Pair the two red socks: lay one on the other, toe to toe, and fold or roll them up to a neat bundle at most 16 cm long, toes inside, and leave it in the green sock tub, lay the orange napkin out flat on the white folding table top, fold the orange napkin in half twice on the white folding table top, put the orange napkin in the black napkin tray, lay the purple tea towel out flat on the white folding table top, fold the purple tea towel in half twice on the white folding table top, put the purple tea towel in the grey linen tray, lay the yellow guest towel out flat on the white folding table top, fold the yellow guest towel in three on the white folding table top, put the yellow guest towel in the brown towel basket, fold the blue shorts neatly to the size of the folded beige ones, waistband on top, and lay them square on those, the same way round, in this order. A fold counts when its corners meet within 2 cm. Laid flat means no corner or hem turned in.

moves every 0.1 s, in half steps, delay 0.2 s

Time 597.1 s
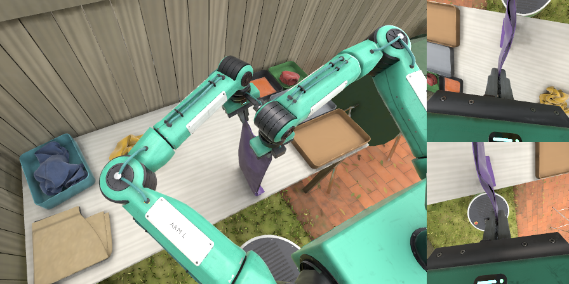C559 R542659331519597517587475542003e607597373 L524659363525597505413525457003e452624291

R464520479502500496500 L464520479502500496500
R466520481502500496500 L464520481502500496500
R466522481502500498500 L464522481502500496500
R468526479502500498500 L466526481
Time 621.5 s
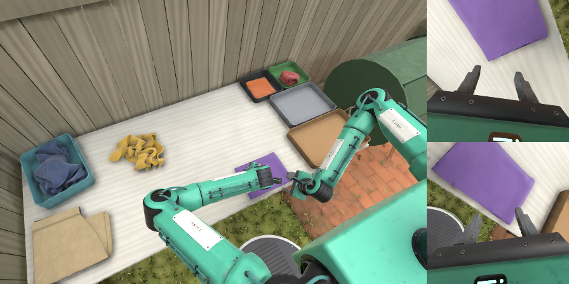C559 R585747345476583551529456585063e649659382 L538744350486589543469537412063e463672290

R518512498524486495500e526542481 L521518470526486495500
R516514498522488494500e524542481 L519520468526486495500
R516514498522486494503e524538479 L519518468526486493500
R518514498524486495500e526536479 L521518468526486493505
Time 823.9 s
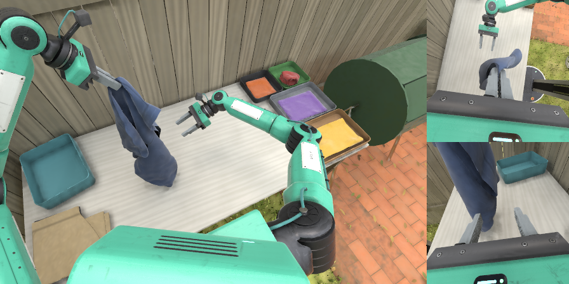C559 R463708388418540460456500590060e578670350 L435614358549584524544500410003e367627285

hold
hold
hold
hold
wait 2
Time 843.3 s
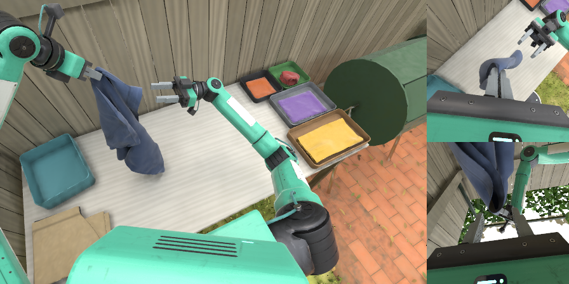C559 R448640376414467461541500409052e561692341 L419615367526584548588500452003e361624279

R468484481500500500476
R482488490
R494494494
hold
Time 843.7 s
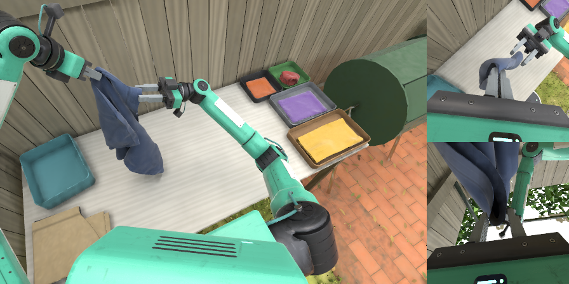C559 R438636372414466461541500409026e554692342 L419615367526584548588500452003e361624279

R502498496500500500491
hold
hold
hold
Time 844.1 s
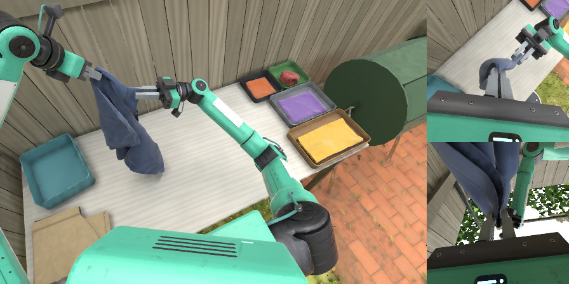C559 R437636371414466461541500409013e553691342 L419614367526584548588500452003e361624279

R500498498500500500495
hold
hold
hold
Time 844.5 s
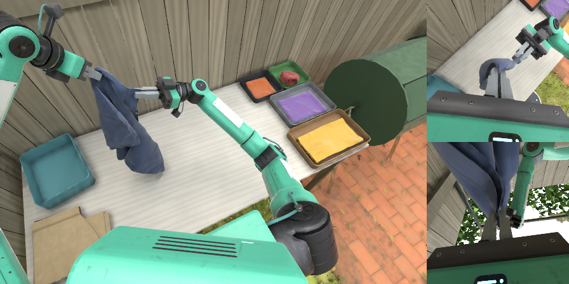C559 R437636371414466461541500409007e553691342 L419615367526584548588500452003e361624279

R502498496500500500495
hold
hold
R500498496
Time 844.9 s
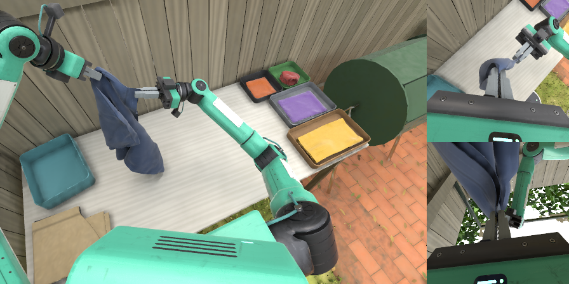C559 R437636371414466461541500409003e553691342 L419615367526584548588500452003e361624279

hold
hold
R500496496
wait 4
B500499500
B500492500
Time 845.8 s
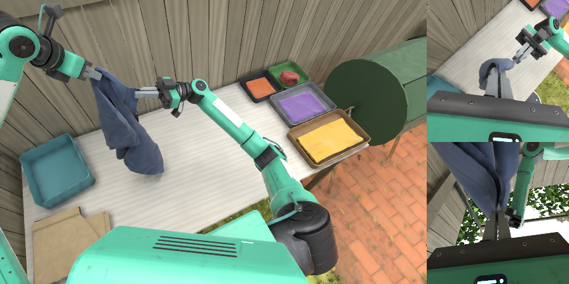C559 R437635371414466461541500409003e553691342 L419615367526584548588500452003e361624279

B500479501
B499465501
B499454501
B499445501
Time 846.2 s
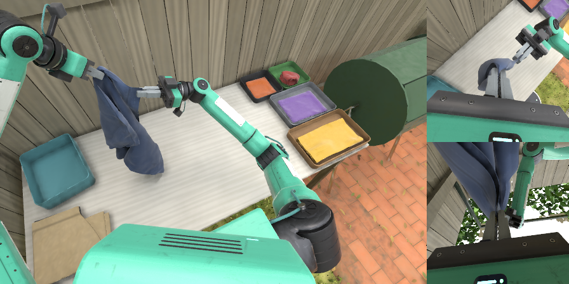C559 R440635373414466461541500409003e557691344 L421615368527583548588500452003e365624281

B499439501
B499438501
B499440501
B499445501
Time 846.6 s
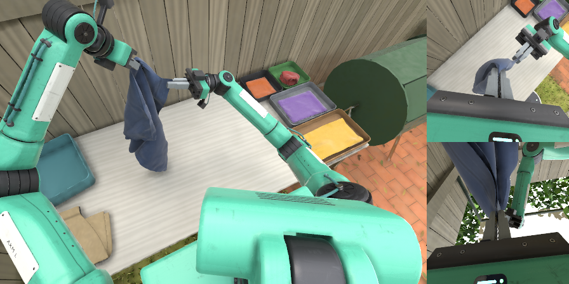C559 R464635384415465461542500409003e577691353 L446614379526584548588501452003e385624290

B499454501
B499466501
B499478500
hold
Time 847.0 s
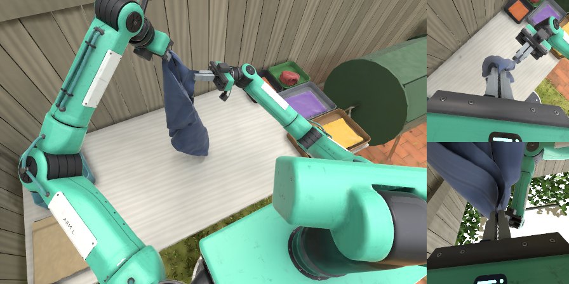C559 R483636393415465461542500409003e597691363 L466614388525584548588501452003e406624299

hold
hold
hold
hold
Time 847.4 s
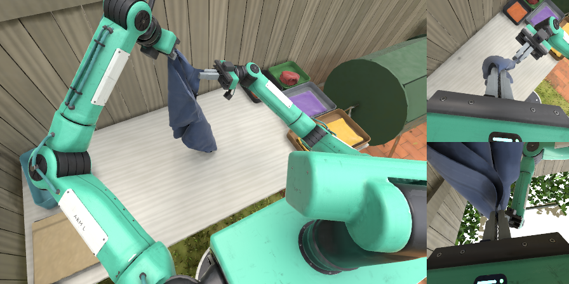C559 R485635393415466461542500409003e602691365 L467614389526584548588500452003e410624301

hold
hold
hold
hold
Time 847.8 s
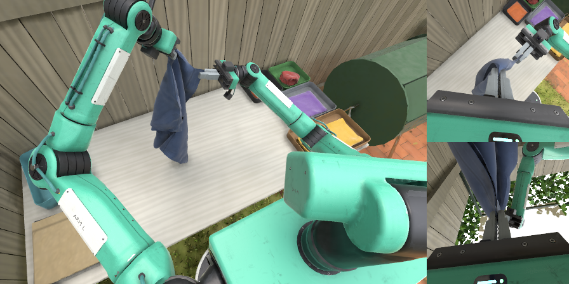C559 R486635394415465461542500409003e602691365 L468614389526584548588500452003e411624301

hold
hold
hold
L502512496500500500517
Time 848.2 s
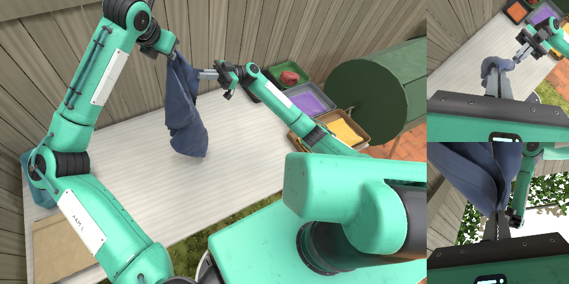C559 R485635394415466461542500409003e602691365 L467615389526584548588500452003e411624301

L502526496500500500537
L500524496
R500496498502500498500 L498508494500500500509
R504488500506500488500 L486478482
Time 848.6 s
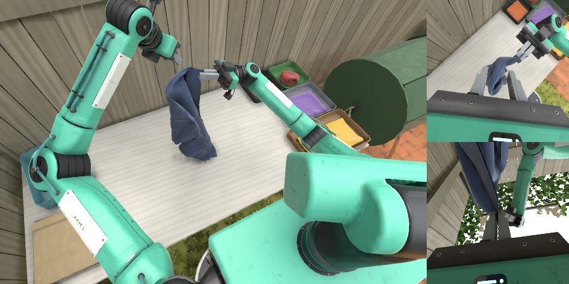C559 R486636394415466461542499409003e602691365 L468618389526584548588500452040e410626301

R506484500510500478500 L475454465500500500505
R510480502515502472500 L467438455
R508482500515502470500 L465442455
R508478502519500470500 L467468459502504498500
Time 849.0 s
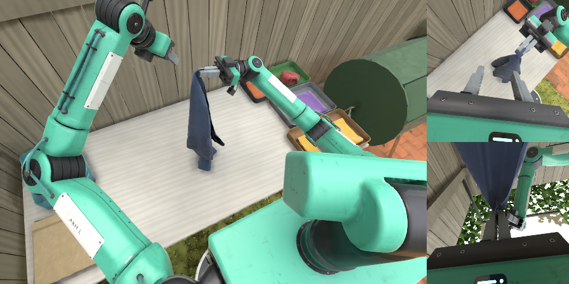C559 R486634394411478459542500409003e605686369 L464613385526584548588500452051e408625299

R510474502523498470500 L471498465504508498500
R510472504523498470500 L469512467506510496500
R508474502523498472500 L469512465506510496506
R510474500523498472500 L469512463506510496500
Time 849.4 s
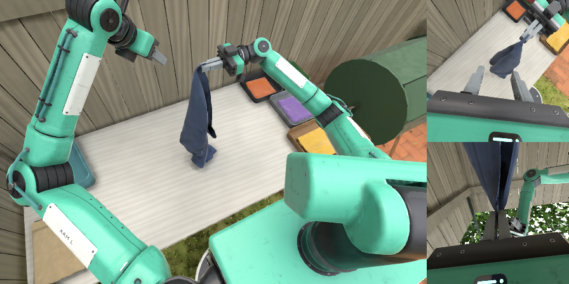C559 R488630396409504458542504409003e611670377 L457608377528583549586500449051e404623293

R512474500523498472500 L471510463504510496500
R514474502525498471500 L471510463504510496500
R514474502525498471500 L471512463504510496500
R514472502523498472500 L471512463506510496500
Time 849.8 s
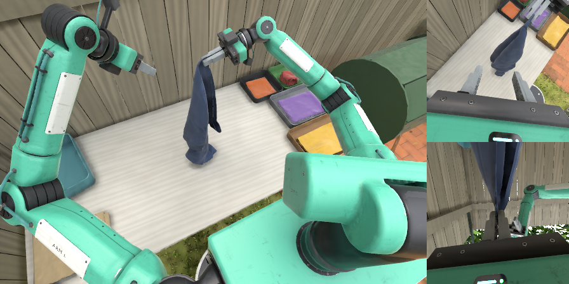C559 R490625397414530459545510411003e612655383 L450611370535579550582500443057e398630285

R514472504523496474500 L471512465506510496503
R512476502524490485500 L481514474504508496500
R510480500526484495500e482464506 L492516480502506496496e491516476
R510482500526480501500 L498518486502506498500
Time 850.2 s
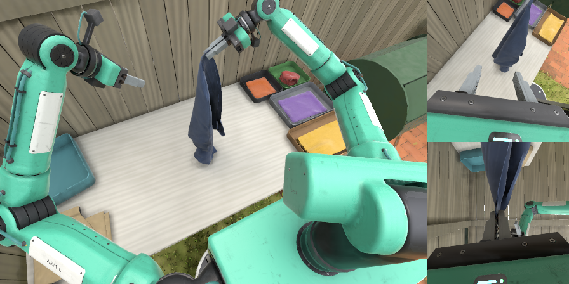C559 R493620398423552464550516415003e610640386 L444614363541576551578500437060e393636276

R512480500526478501500 L498516486504506498500
R512482500528478501500 L496520484504506496500
R510480498528478501500 L494518484504506496500
R508482498526478501500 L494518484504506496500
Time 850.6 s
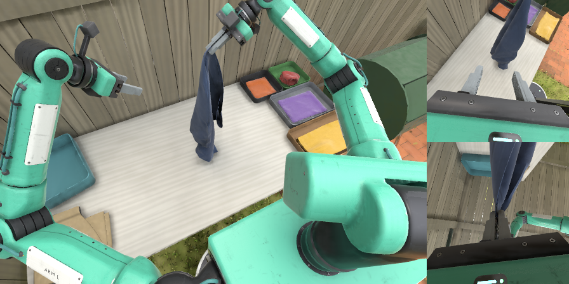C559 R495616399429560464562531428003e607634387 L443618360544574550575500434056e391639270

R510480500526478501500 L496518486502506496500
R512482500526478501500 L496518488502506498500
R512482500528478501500 L496518488504506498500
R510480500528478501500 L496518486504506496500
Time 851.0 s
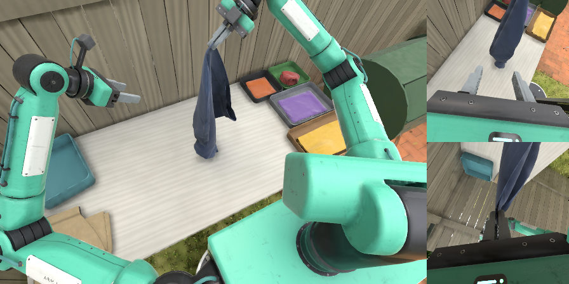C559 R496613399434567466572543446003e604629388 L441622357549572550572499431056e390644265

R510480500526478499500 L494518484502506496500
R510480500526478499500 L494518482504506498500
R508482500524480501500 L494518484504506498500
R506488498516488500500
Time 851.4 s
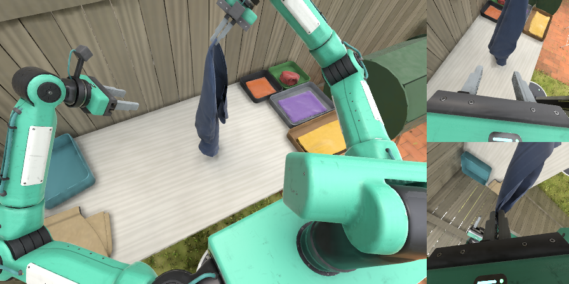C559 R498609400440574469579552468003e601624388 L439626355552569549569500428056e390648261

L502500496
R504498498 L504498498
R504496498500500502500
hold
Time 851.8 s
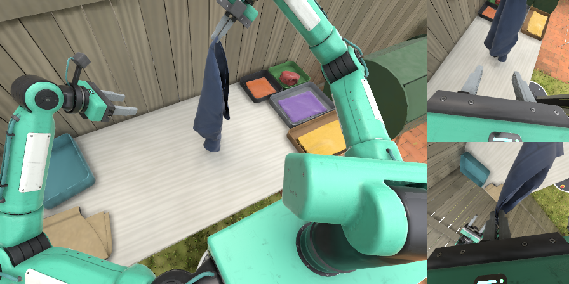C559 R498608400442577472582554479003e600622388 L439628353554568549567500426056e389650257

hold
R504498496
R506498498 L504498498
hold
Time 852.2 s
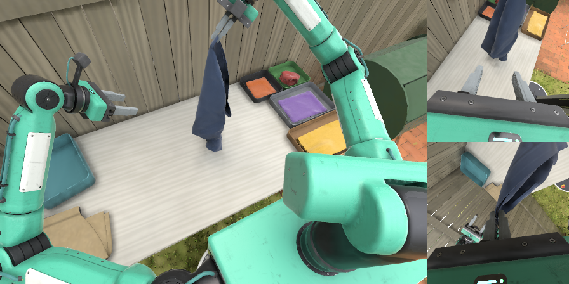C559 R498608400442576472581554479003e600622388 L439629353554568549567500426056e389650257

R504496498
hold
hold
R504496496502498500500 L502500496
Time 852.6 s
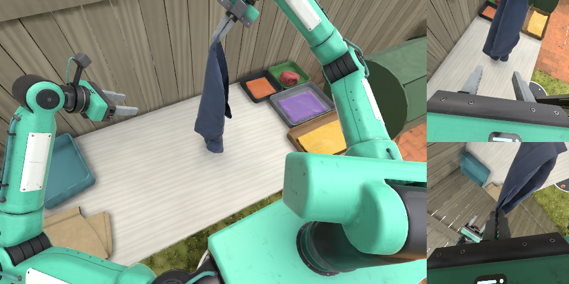C559 R499608400442576472581554479003e600622388 L439629354554568549567500426056e389650257

R506490498512490500500 L500506492502502498500
R510484500520482500500 L500514488504504496500
R510482500524476503500 L498520488504506496500
R508484498522474506500 L500524490502506496500
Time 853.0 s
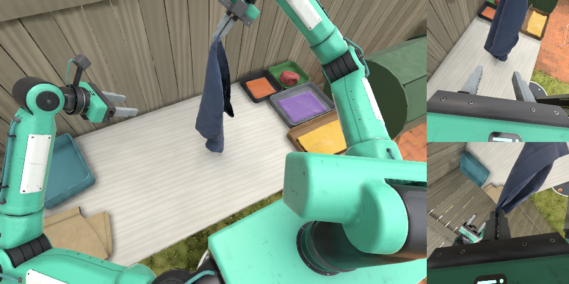C559 R499607400443578473582555486003e600621388 L439630353555567549567500425056e389651256

R508488498520472506500 L500526494502506496500
R510490500520472506500 L502526496504506496500
R510488500520472506500e496492498 L500524494504506496500
R510488500520472508500e496492500 L500524492502506496500e502516486
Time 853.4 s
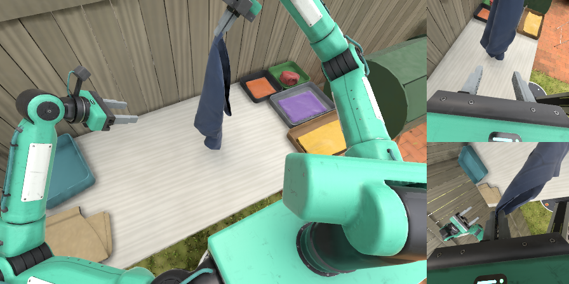C559 R501604400445580475580559511003e599619388 L438635351559564548563500423056e389655252

R510486498520472508500e494494500 L500526492502506496500
R510486498520472506500 L502524494504506496500
R510490498520472506500 L502526494504506496500
R508488498520470506500 L502524494504506496500
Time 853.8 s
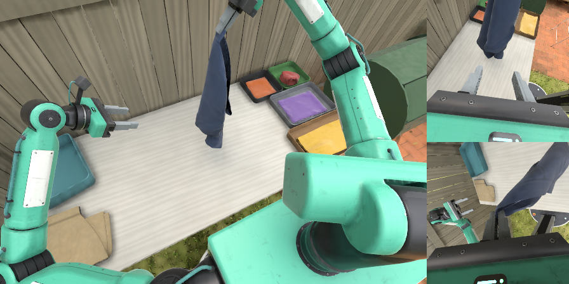C559 R502602401446580475572559535003e599618388 L438641350563561547560500420056e390659249

R508488498520472506500 L502522494502506496500
R508488498520472506500 L500524494502506496500
R510488498520472506500 L500524494504506496500
R510488498520470506500 L502526494504506496500
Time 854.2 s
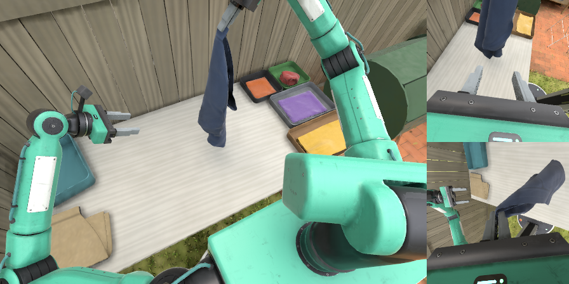C559 R503601401448582476560556558003e597617387 L438646350567558545556500417056e391663246

R508488498520472508500e504484498 L502524494502506496500
R508490500520472508500e512478496 L500522496502504496500
R508490500520472508500e506484498 L502524498502504496500
R508492500518472508500e496494500 L504526498504504496500
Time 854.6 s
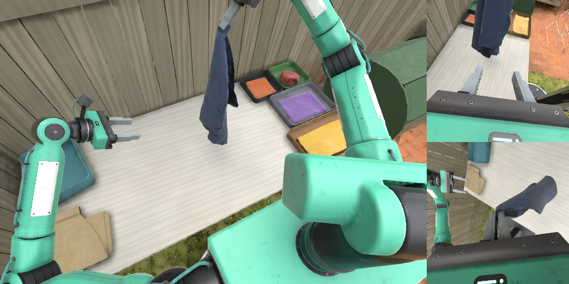C559 R505599401449583476543548576003e597615387 L437652349571555544552500415056e392666243

R506494500518472506500 L504528500502504496500
R506496498516472506500 L502528500502502496500
R504494498516472508500 L502526498502502494500
R504494498516472508500e502492498 L502526496502502494500
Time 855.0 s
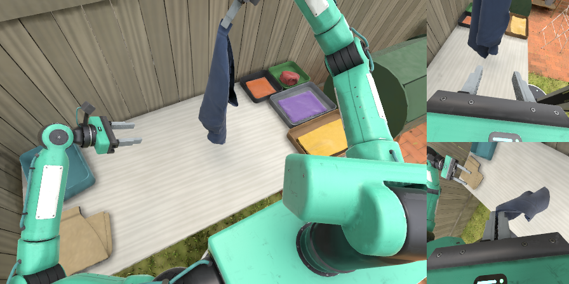C559 R505598401449583477523539589003e598613387 L437658349574552543550500413056e393670242

R506494498518472508500e508482498 L504526498504504496500
R508494498518472508500e504488498 L504526498504504496500
R506496498516474508500e496498500 L502526496502502496500e506512496
R504496500516474506500 L502528496502502496500
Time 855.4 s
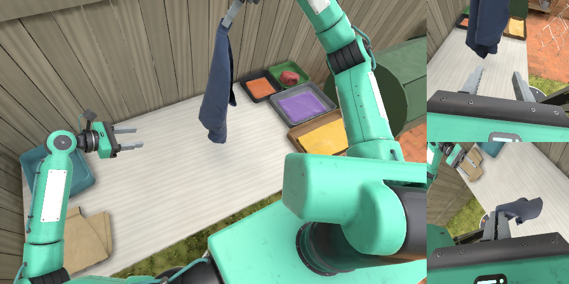C559 R506597402450583476501528596003e599612387 L438664349577548542548500412056e395674240

R504494500518472506500 L502528498502502496500
R506494498518472508500 L502528498502504496500
R506494498516472508500e500492498 L502526498502504496500
R508494498516472508500e506482498 L502524498504502496500
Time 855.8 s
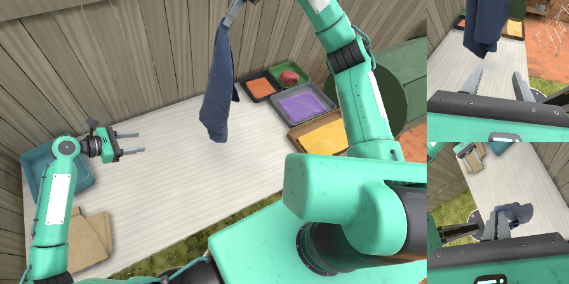C559 R506597402450584476480516597003e599611387 L438671349579545541547500412056e396677238

R508492500516472508500e504486498 L504526498504502496500
R508492500516474508500 L504526498502502496500
R506496498510484504500 L502518498
hold
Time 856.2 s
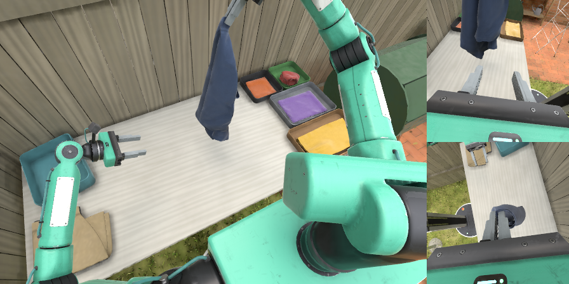C559 R507596402451584476460503592003e600609386 L438677349582541541545500410056e398680237

hold
hold
hold
hold
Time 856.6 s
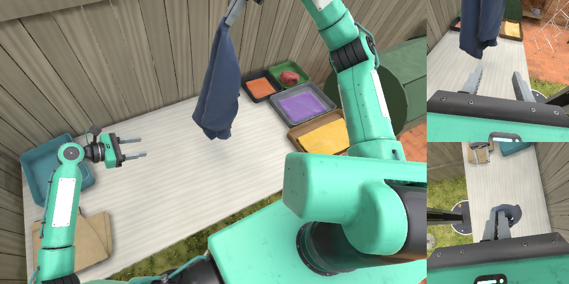C559 R507596402451584476456500590003e600609386 L437678349582541540544500410056e399681237

hold
L504498500
hold
hold
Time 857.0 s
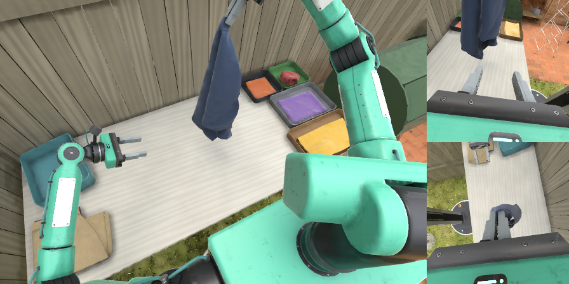C559 R507596402451584476456500590003e600609386 L437678349582541540544500410056e399681237

hold
hold
hold
hold
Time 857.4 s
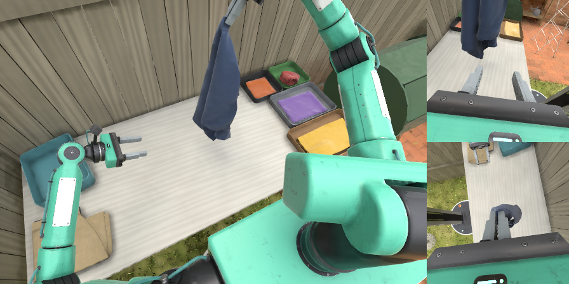C559 R507596402451584476456500590003e600609386 L438678349582541540544500410056e399681237

hold
hold
hold
hold
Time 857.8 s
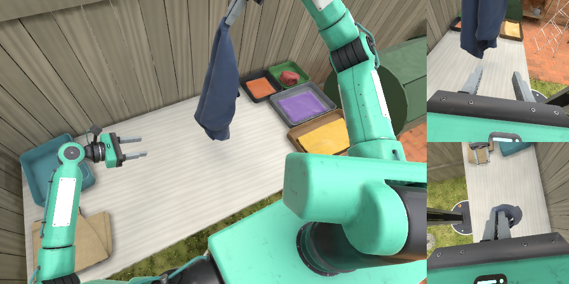C559 R507596402451584476456500590003e600609386 L438678349582541540544500410056e399681237

hold
hold
hold
hold
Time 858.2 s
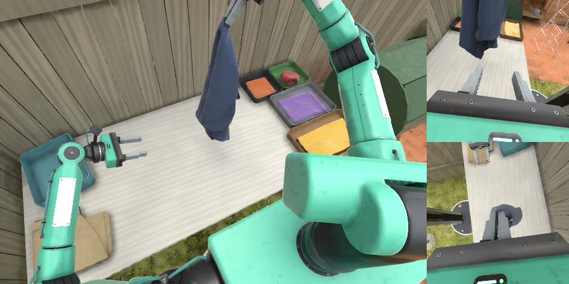C559 R507596402451584476456500590003e600609386 L438678349582541540544500410056e399681237

hold
hold
hold
hold
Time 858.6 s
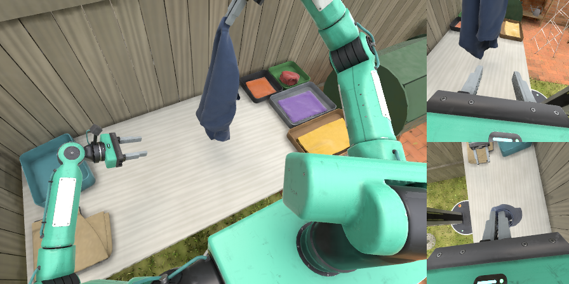C559 R507596402451584476456500590003e600609386 L438678349582541540544500410056e399681237

hold
hold
hold
hold
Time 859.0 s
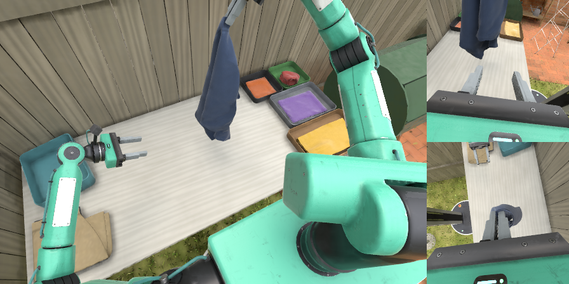C559 R507596402451584476456500590003e600609386 L438678349582541540544500410056e399681237

hold
hold
hold
hold
